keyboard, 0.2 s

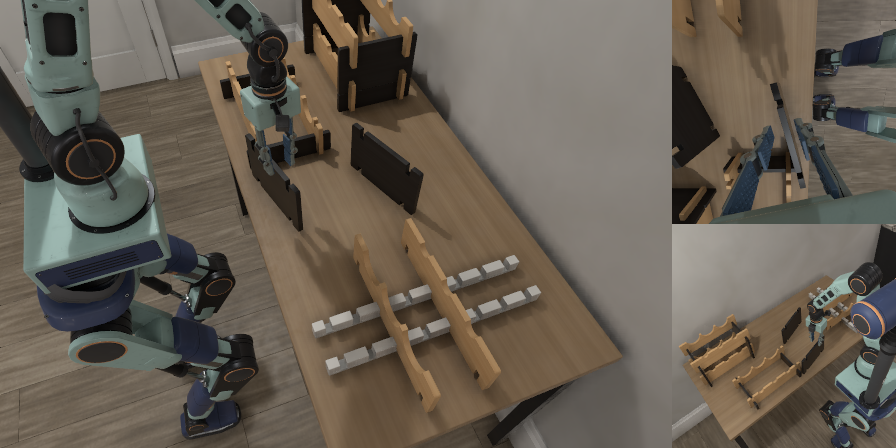R -116 731 720, 1 100 0, -82 0 -57, 38. Base. Camera 1642, 1 80 60, 100 -1 0

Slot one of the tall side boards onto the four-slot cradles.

> a17 f17 w19
